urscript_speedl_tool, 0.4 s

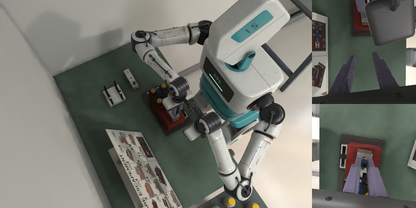R 82 1140 490, 0 100 1, -87 0 -49, 14. L 136 1085 376, -17 96 22, 80 0 61, 40. Base. Camera 2118, -1 91 42, 100 1 0

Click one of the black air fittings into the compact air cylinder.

speedl(in_tool([-0.001, 0.000, 0.029, 0.00, 0.00, 0.00]), a=5) # right
rq_move(255) # right
speedl(in_tool([0.000, 0.000, 0.000, 0.00, 0.00, 0.00]), a=5) # left
rq_move(176) # left
set_base([0.000, 0.000, 0.000])
